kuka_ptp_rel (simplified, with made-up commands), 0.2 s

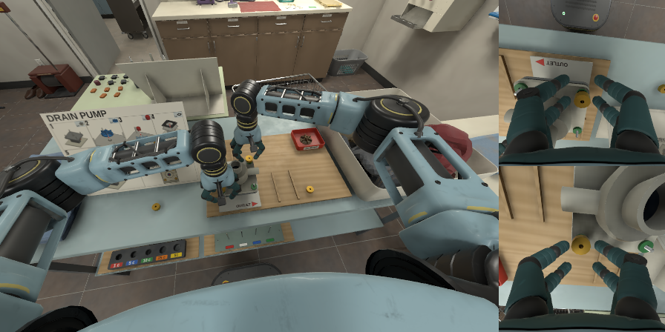R joints 86 23 -92 84 87 -86 -34, 506 -63 119, 0 0 -100, -10 100 0, 34, tips 19 -25 131, 19 26 131, -19 25 131, -19 -25 131. L joints 74 27 -83 116 77 -96 3, 365 36 121, 0 0 -100, -10 100 0, 34, tips 19 25 131, 19 -25 131, -19 -25 131, -19 25 131. Torso joints 714. Base. Head -9 54. Camera 126 -11 583, 57 -9 -82, -15 -99 0

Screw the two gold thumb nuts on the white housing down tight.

R: PTP_REL {A1 -0.07, A2 0.17, A3 0.02, A4 0.23, A5 -0.06, A6 0.10, A7 -0.12}
R: GRIP(33.8)
L: GRIP(34.0)
